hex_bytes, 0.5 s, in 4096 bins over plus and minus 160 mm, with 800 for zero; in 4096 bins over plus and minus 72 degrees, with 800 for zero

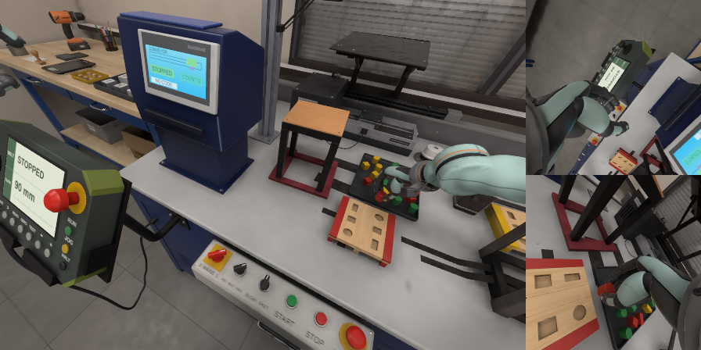R 338 404 363, 0 100 1, -13 -1 99, 15, tips 13 25 104, 20 53 105, 6 53 105. L -273 74 244, 48 62 62, 37 -79 49, 30, tips 13 -18 104, 20 -61 105, 6 -61 105. Base. Head -12 32. Camera 494, 3 69 72, 100 -4 0

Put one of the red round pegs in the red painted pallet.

82669E912800800800FDD80080080080080080080080080080980280A8008008009F6800800800800800800800800800800800800800800
